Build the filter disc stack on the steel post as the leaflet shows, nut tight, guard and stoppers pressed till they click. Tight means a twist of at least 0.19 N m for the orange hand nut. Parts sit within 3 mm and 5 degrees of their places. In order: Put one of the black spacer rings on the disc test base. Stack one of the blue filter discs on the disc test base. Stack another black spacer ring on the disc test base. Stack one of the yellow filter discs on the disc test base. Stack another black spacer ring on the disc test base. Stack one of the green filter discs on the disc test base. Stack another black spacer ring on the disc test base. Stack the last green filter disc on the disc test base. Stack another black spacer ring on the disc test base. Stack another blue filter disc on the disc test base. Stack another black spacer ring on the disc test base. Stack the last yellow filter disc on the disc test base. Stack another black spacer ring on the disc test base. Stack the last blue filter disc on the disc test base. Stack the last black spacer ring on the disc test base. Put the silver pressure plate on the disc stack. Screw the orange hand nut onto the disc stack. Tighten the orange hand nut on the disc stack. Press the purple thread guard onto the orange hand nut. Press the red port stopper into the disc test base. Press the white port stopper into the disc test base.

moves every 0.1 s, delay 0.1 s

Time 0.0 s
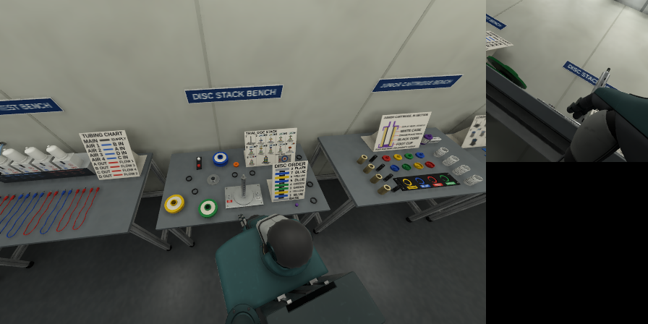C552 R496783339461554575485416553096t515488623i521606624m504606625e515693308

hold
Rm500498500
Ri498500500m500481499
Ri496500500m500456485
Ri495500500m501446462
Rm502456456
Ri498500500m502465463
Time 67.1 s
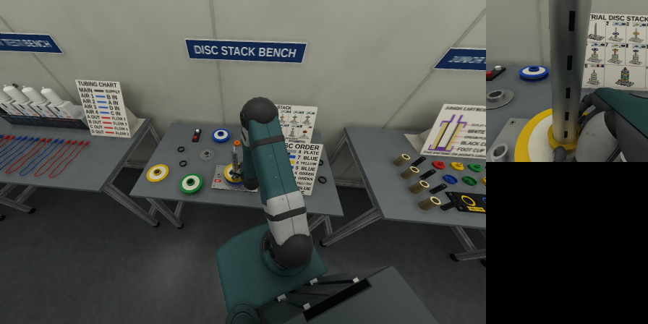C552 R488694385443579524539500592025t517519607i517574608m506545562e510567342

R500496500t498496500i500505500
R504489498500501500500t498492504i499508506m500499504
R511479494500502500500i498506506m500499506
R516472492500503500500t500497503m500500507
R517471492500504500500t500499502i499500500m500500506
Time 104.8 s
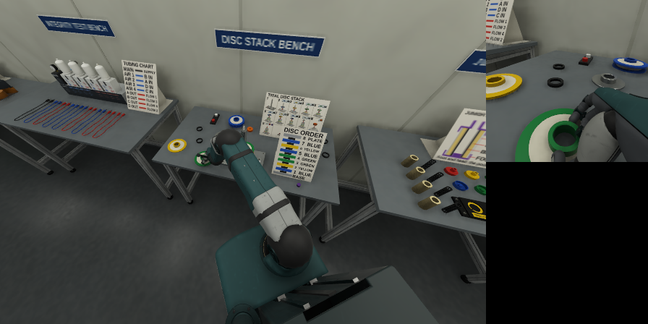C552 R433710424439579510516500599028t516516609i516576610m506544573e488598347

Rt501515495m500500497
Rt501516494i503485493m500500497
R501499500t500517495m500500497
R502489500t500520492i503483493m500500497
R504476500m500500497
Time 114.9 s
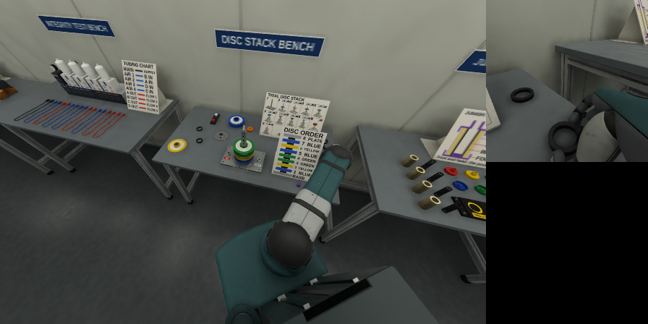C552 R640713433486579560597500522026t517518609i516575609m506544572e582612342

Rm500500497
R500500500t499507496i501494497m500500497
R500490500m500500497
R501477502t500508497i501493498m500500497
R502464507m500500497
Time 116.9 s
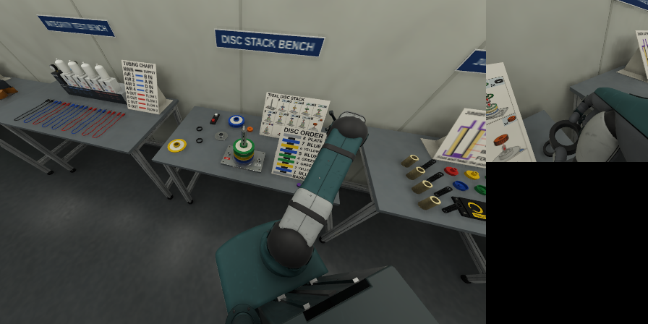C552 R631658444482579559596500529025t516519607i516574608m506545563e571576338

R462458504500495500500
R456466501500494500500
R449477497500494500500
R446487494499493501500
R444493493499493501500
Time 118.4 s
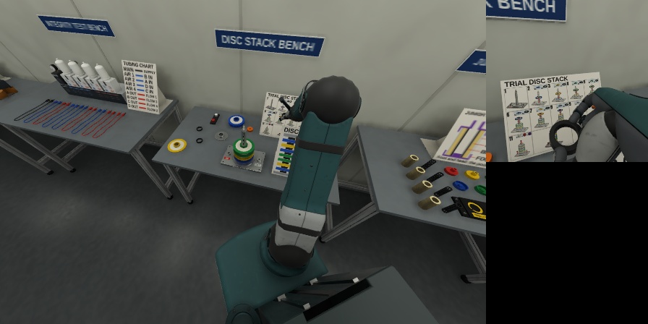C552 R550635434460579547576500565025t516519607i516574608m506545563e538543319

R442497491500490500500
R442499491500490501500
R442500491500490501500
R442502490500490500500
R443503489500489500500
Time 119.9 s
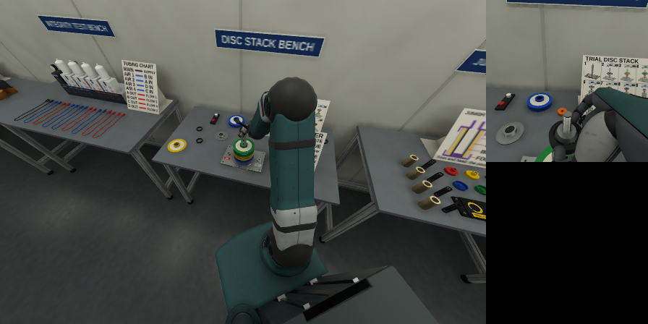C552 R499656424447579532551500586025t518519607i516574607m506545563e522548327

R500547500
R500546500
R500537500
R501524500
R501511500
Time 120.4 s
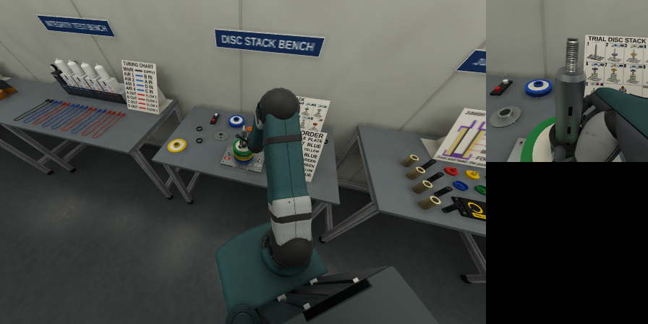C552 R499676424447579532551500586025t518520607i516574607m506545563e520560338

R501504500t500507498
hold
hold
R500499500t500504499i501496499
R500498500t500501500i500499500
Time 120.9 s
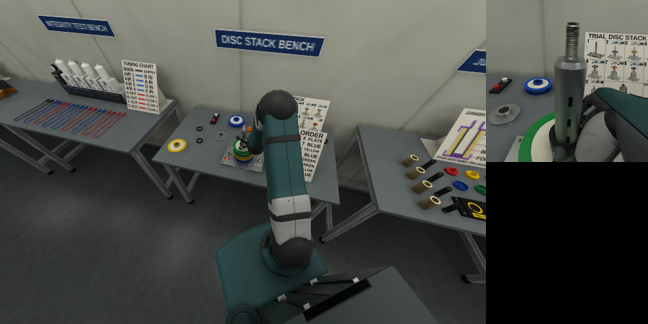C552 R499677424447579532551500586025t518519607i516574607m506545563e520561339

R500496500t499498501i500502500
R501493500t499496503i499504501
R508483495500502500500t499492506i499507506m500499503
R515472491500503500500t499494504i499506506m500499507
R521463490500503500500m500498507
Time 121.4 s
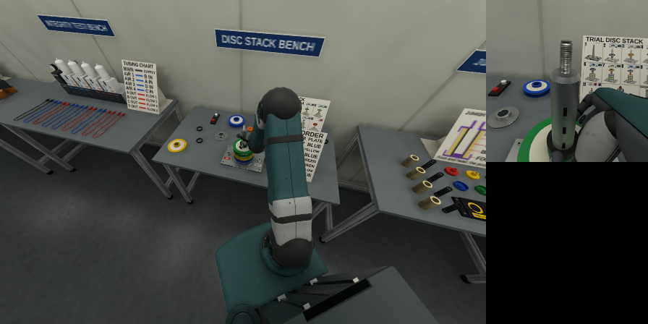C552 R502670422448579533553500585036t516512613i515582613m506544566e522555334

R523460491501504499500t499499500m500500506
R526457496503505500500i500499500m500500505
R528455501504506501500
R529454507500507502500m500500502
R528455511496507502500
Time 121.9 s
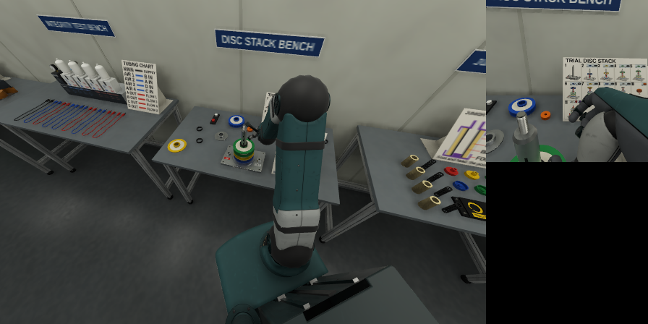C552 R515648422450577541561498579036t515511613i515582614m506543574e528543319

R525460509496505500500
R521468506498503498500
R512482503
R505494501
hold
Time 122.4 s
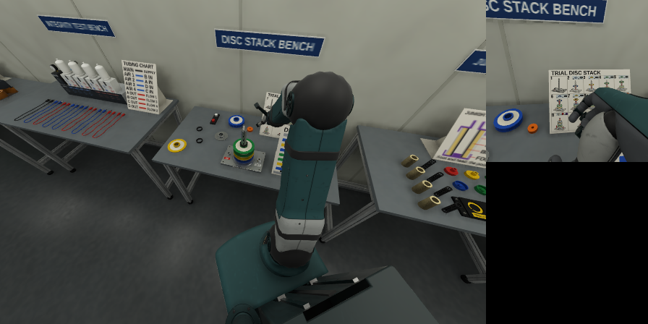C552 R524634424453579540565500576036t515511613i515582614m506543574e530539311

hold
hold
R500500500 B505500500
B514500500
B525500500
B535500500
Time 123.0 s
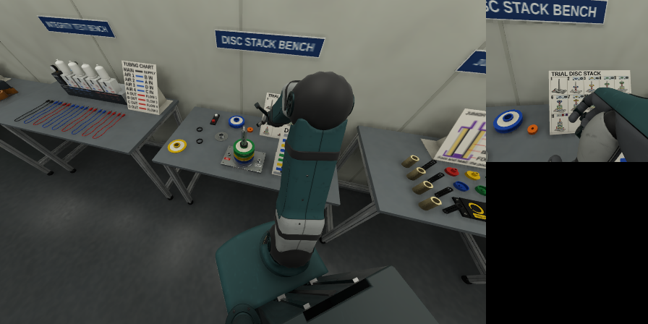C552 R524634424453579540565500576036t515511613i515582614m506543574e529539314

B544500501
B552500501
B559500501
B564500500
B568500500
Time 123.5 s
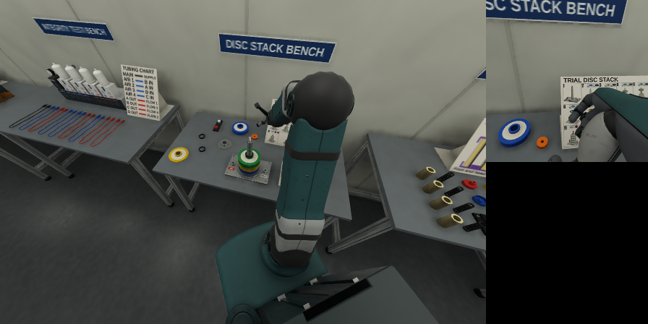C552 R524634424453579540565500576036t515511613i515582614m506543574e529539315

B571500500
B572500501
B570500501
B567500501
B562500501
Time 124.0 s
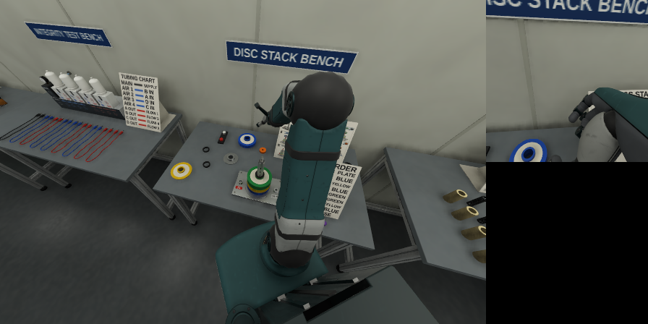C552 R524635424453579540565500576036t515511613i515582614m506543574e529539314

B557500500
B550500500
B542500500
B532500501
B522500500
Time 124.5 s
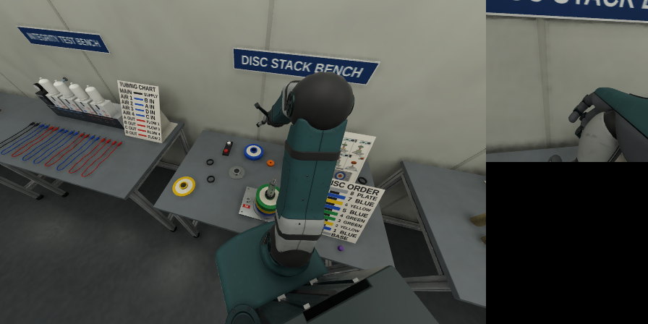C552 R524635424453579540565500576036t515511613i515582614m506543574e530539311

B511500500
hold
hold
hold
hold
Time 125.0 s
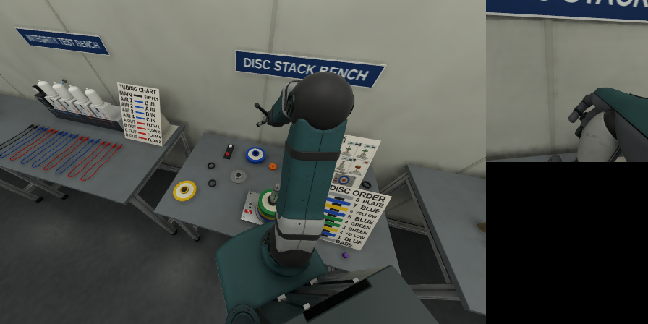C552 R524634424453579540565500576036t515511613i515582614m506543574e530539312

hold
hold
R500516500
R501534501t500501500
R501547501t500501499i500500499
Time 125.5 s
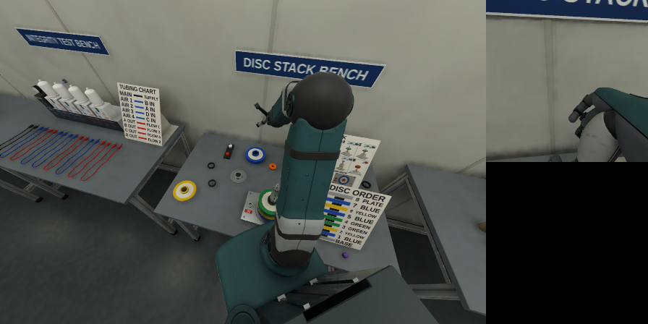C552 R524636424453579540565500576036t515511613i515582614m506543574e530540313

R501551501t500501500i500499500
R501553500t500501499i500499499
R501553500
R501552500t500500499i500500499
R502553500
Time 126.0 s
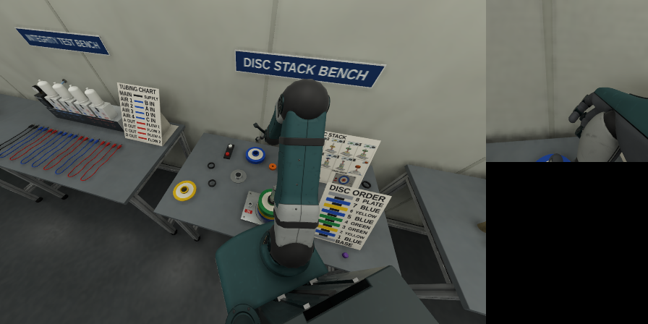C552 R524666425453579540565500576034t515513611i515581613m506543574e531554333

R502553500
R502551501
R501544500
R501534500
R501520500
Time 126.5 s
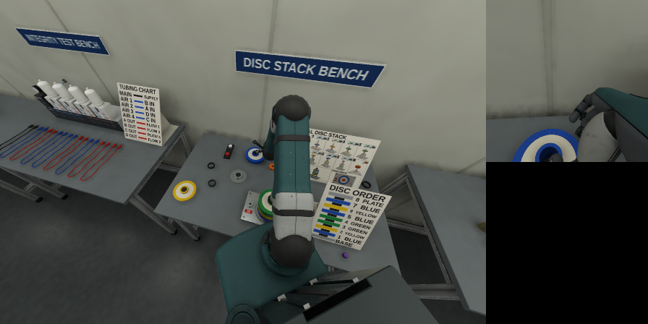C552 R524691425453579540565500576035t515512611i515581612m506543574e531571347

hold
hold
hold
R493510505500499500500
R487521510500498500500
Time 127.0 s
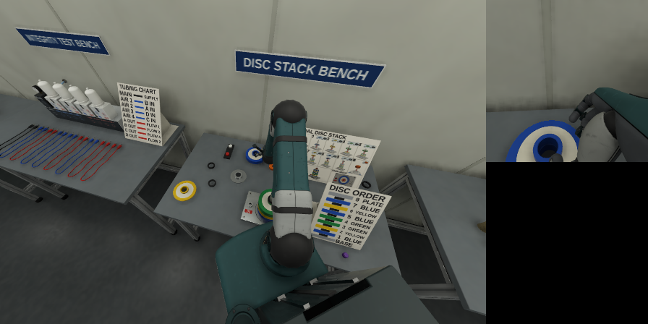C552 R525695425453579540565500576035t515512611i515581612m506543574e531574349

R486526511500497500500
R490523508t500502498i500499498
R495514504t500503500i501496499
R498506502t501504496i501496496
R500503500t500505500i500495499m500500499
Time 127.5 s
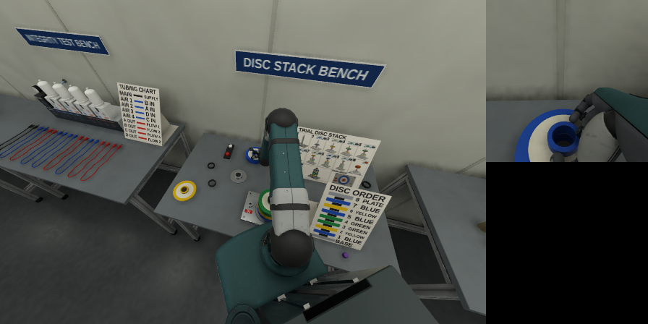C552 R519705429452579539563500578031t516514610i516579611m506543574e529583354

R500503500t500511498i501490497m500500497
Rt501515497i502486495m500500497
Rt501510497i502490496m500500497
Rt501511495i502489495m500500497
Rt501517493i503484493m500500497
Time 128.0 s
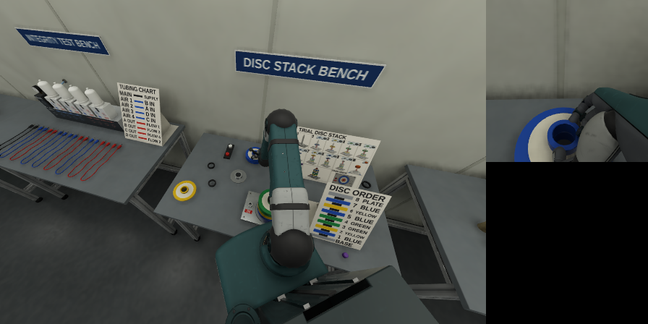C552 R519706429452579539563500578024t517519608i516574608m506544570e529584354

R500499499t500517494i502486494m500500497
R499488498500500500500t500513496i502489496m500500497
R495474497500499500500t499509497i501493497m500500497
R484464491500497500500t499508497m500500497
R473460485500495500500m500501498
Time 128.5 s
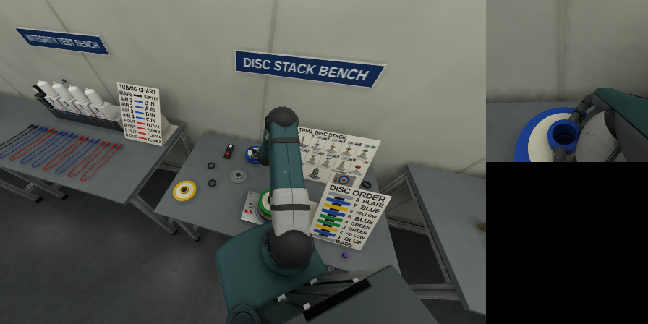C552 R518699428452579538562500579024t517519607i516574607m506544565e527576350

R468459481500494500500t500510497i501491497
R466459480500493500500t501512497i502489497m500501499
R465458480500493500500t501514496i502488496
R464458480500493500500t501516495i503486495
R464458480499492500500t501518494i503484494
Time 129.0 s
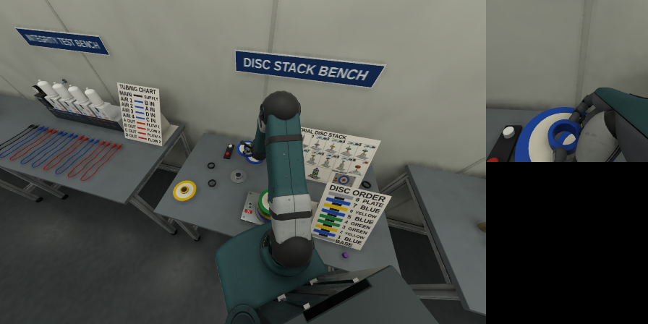C552 R503680419448579534554499584025t517519607i517574607m506545563e522561339

R464458480499492500500i503483494
R464458480500492500500t501519493i503482493
R464458479500492500500i502482493
R464458479500492500500
R464458480500492501500
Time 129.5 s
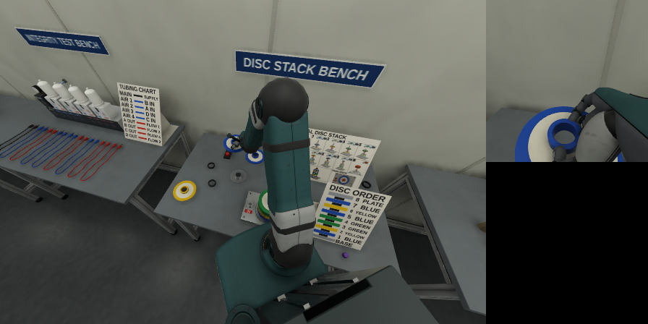C552 R484656407444579525540499591024t517520607i517574607m506545563e518543317

R464459480499492501500
R465459480499492500500
R469464483500493500500
R475471486500494500500
R484484492
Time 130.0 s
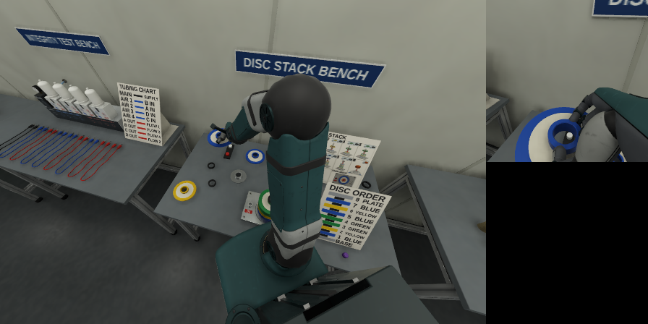C552 R468636398441579518528500596024t517520607i516574607m506545563e519535300

R493494497
Rt499514495i502486495
Rt499510496i502490497m500500499
R499500499500500500500t499508497i501492498
hold
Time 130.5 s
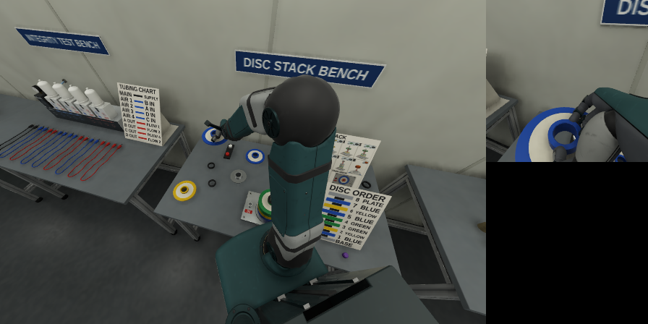C552 R465633396441579516526500597025t517520607i517574607m506545562e519535299

Ri501491498
R499500500
Rt500510497i502490497m500500501
R500500500500500500500t500512496i502488496
Rt500514496i502487496
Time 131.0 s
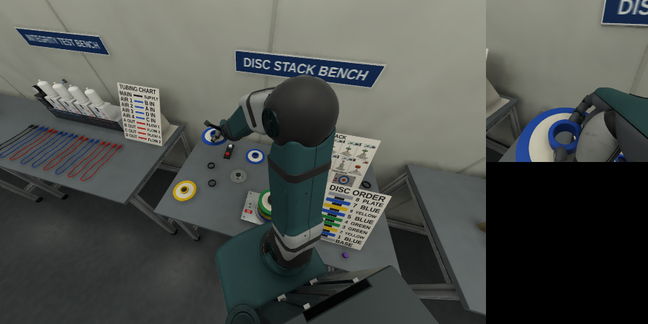C552 R465633396440579516526500597025t516520607i517574608m506545562e519535299

Rt501516495i502485494
Rt501518494i503482493 B498500497
Rt501519494i503481493 B491500488
Rt501518494i503483494 B480500474
Rt501513496i502487496m500500499 B468501461
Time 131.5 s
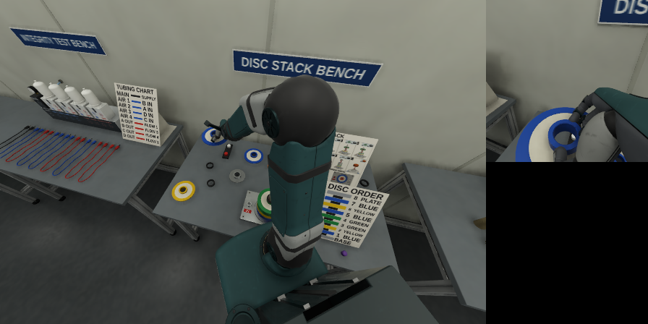C552 R465633396441579516526500597025t516520607i516574608m506545563e519535298

R502498498t500509497i501492497 B459502448
R502499499 B452503439
B445503431
Ri501490497m500500501 B440504426
R501499499t501512497i502488497 B438504422
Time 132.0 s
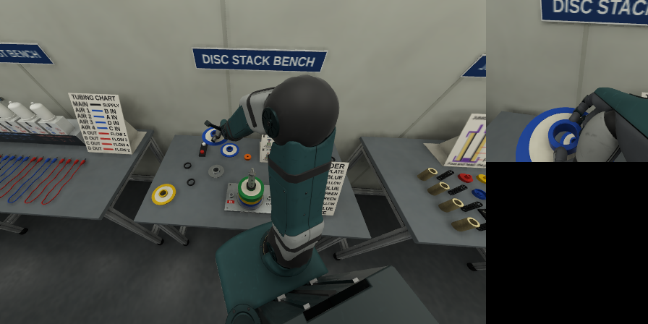C552 R465633396441579516526500597025t516519607i516574607m506545562e519535299

R501499500t501514496i502487496 B437505421
Rt501516495i502485495 B439504425
Rt501518494i503483494 B443504429
Rt501520493i503482492 B449503437
Rt501518494i503483494 B456503445
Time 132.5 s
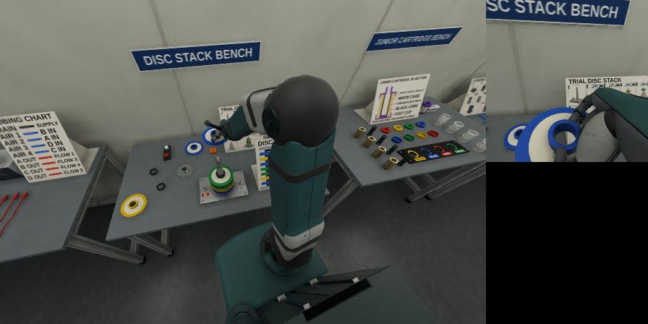C552 R465633396441579516526500597025t516520607i516574608m506545563e518535299

R499501501500500500500t500514495i502486495 B465502457
Rt500510497i502490497m500500499 B475501469
R499501501t500509497i501491497 B485501484
R498501500t500508497i501492497
R499500500
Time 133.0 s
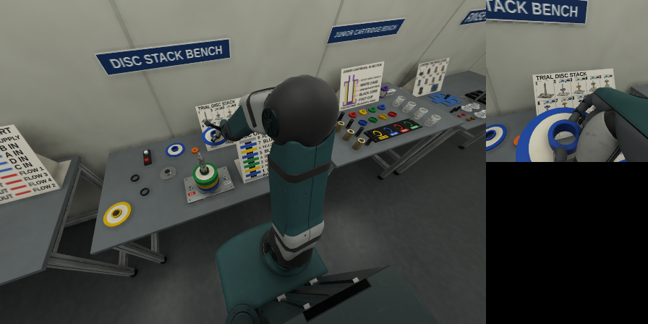C552 R465633396440579516526500597025t516519607i516574607m506545562e518535299

Rt500510497i501491497m500500501
Rt501512497i502489497
Rt501514496i502487496
Rt501516495i502485495
Rt501517494i503483494
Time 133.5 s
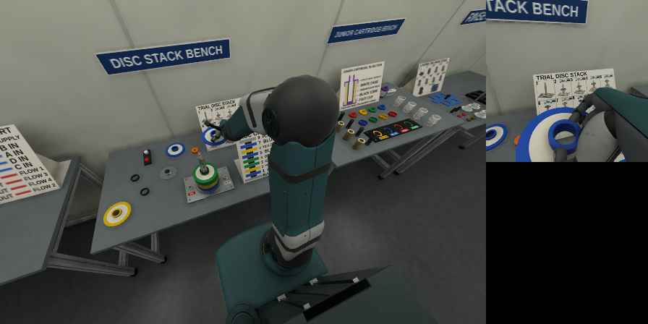C552 R465633396440579516526500597025t516520607i516574607m506545563e519535299

Rt501519493i503482493
Rt501516495i503485495
Rt500511496i502489496m500500499
R499500499t500508497i501491497 B500500500
R492499489500497500500
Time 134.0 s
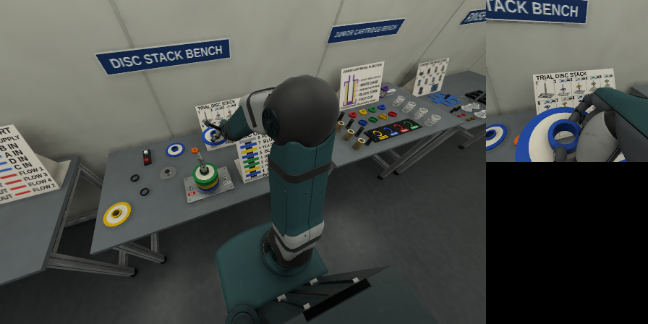C552 R465633396440579516526500597025t516520607i517575608m506545562e519535299

R482498476500494500500i501491498
R473497467500492500500
R468498464500490500500t500510497i501490497m500500501
R467504465500490500500t500512497i502488496
R470513467500491500500t500513496i502486495
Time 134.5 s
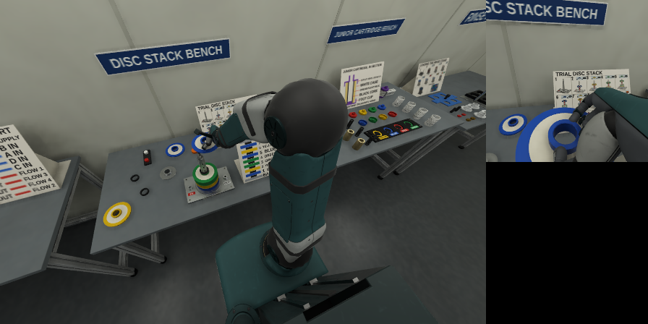C552 R452633380439579508512500599025t516520607i516574608m506545562e518533293

R479523478500494500500t501515495i503485494
R490529490t501518494i503483493
R496528497t501519494i503482493
R499523499t501516495i502485495
R500519499500500500500t501511496i502489496m500500499
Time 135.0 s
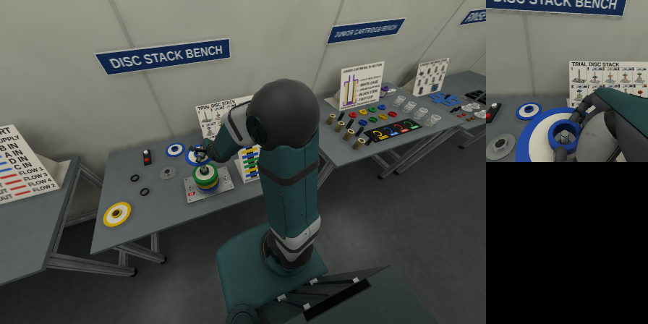C552 R447646374439579504506500600025t516520607i516574607m506545563e512537300

R500519499t500508497i501492497
R500528500i501492498
R500538500
R500543501
R500541500
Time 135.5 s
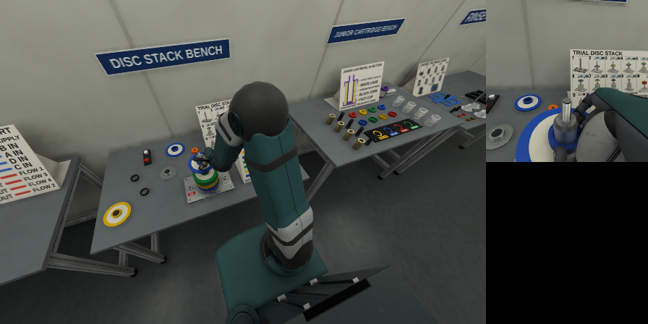C552 R447662374439579504506500600025t516520607i516574608m506545562e503544312

R500532500
R500522500t501510497i502489496m500500501
R501511500t501512497i502487496
Rt501514496i502486495
Rt501516495i503484494
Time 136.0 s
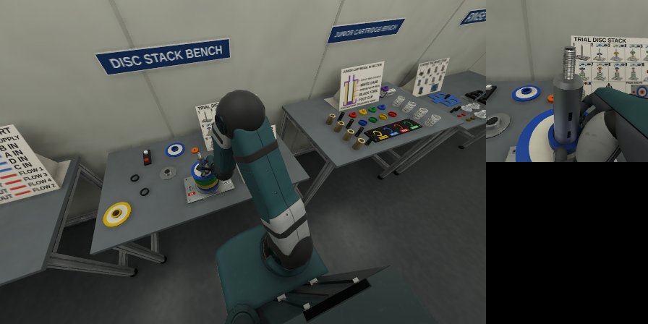C552 R447673374438579504506500600025t516520607i516574607m506545563e498550319

Rt501518494i503483493
Rt501519494i503482493
Rt500516495i502485494
Rt500511497i502489497m500500499
Rt500508498i501492498
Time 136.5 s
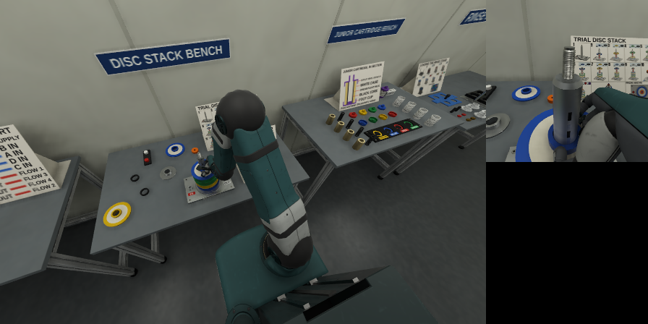C552 R447672374438579504506500600025t516520607i516574607m506545563e498550319

R501500501
hold
Rt501510497i502491497m500500501
Rt501512496i502489496
R500499500t500507498i501494498
R500498500t500501500i500499500m500500499
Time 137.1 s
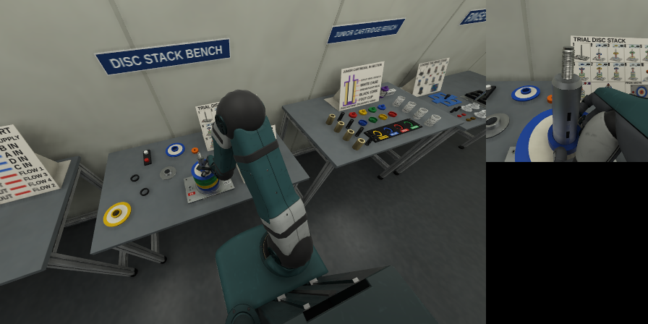C552 R447673374439579504506500600025t516519607i517574607m506545563e498550319

R500497500t498498501i499502500
R500496500t499495502i499504500
R504490500500501500500t498493506i499507506m500499503
R512479499500502500500t500494505i499507506m500498507
R519469498500503500500i499503504m500499509
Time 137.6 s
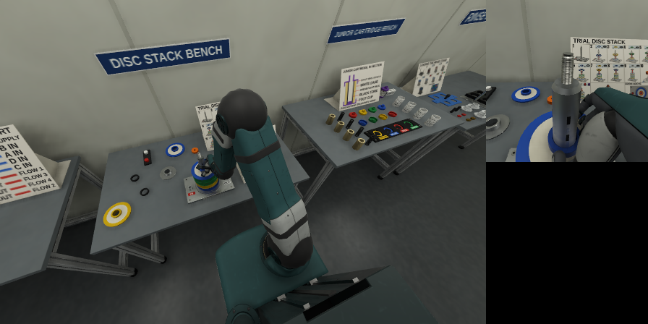C552 R448669374438579504507500600034t514513611i515581612m506544564e501547316

R520461498500504500500t501499500i500500501m500499507
R514456499m500500505
R505451500
R493450500499499500500i500500499m500501502
R478455499499496499500
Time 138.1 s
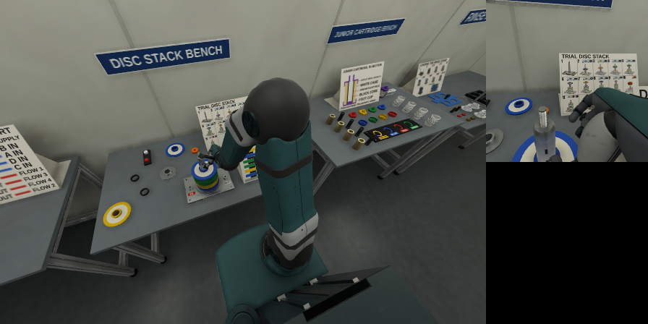C552 R455647374439579507511500599036t516511612i515582614m506543573e515535297

R465469497499493499500
R454488496499490498500
R448505496500490498500t500501499i500499500
R448517496500490499500
R450524495501491499500
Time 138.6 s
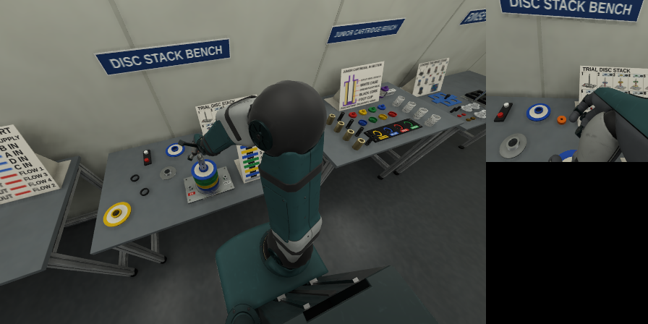C552 R434639372441580497497501600036t515512612i515582613m506544574e508537299

R454530495502491499500i500500499
R458536496502492500500
R460540497502493500500
R462541497502494500500
R462540496501494500500
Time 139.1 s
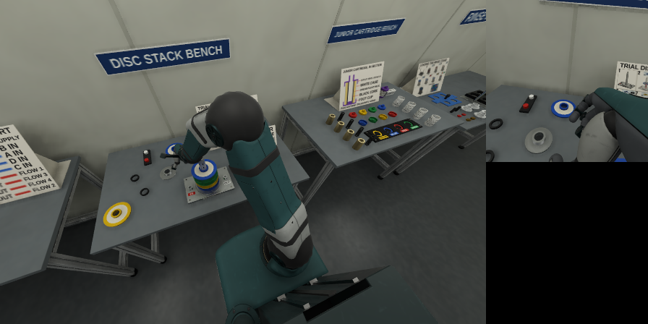C552 R412656370443582490482499598035t515512611i515581612m506544574e490549310

R462539495501495501500
R462539495500495501500
R461539495500496502500
R461538495500496502500
R461538495500496502500
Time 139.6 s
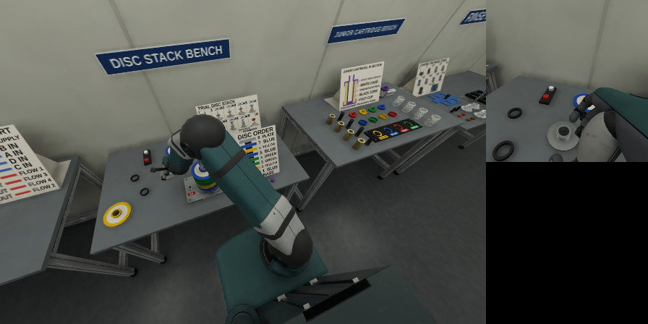C552 R391676368444581485473499596035t515512611i515581612m506544574e473567317

R460537495499497502500
R460538495499497502500
R460537495499497502500
R463534495499498502500
R469529496499498502500
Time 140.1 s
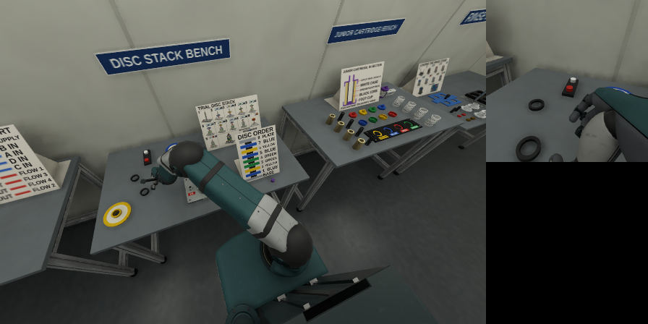C552 R370694365443580480467500594035t515512611i515581612m506544574e460590318

R479521498
R491510500
R498503500
hold
hold
